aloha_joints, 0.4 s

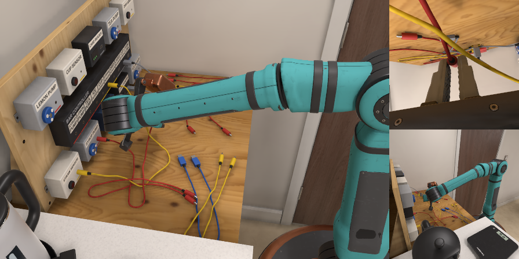R joints 25 2 109 -54 81 109, 519 -405 92, -38 -70 -60, 88 -48 0, 12. Camera 555 428 738, -13 -75 -65, -98 18 -1
[0.429, 0.037, 1.898, -0.939, 1.409, 1.910, 0.11]

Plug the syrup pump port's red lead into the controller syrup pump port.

[0.410, -0.075, 1.918, -0.970, 1.295, 1.713, 0.00]
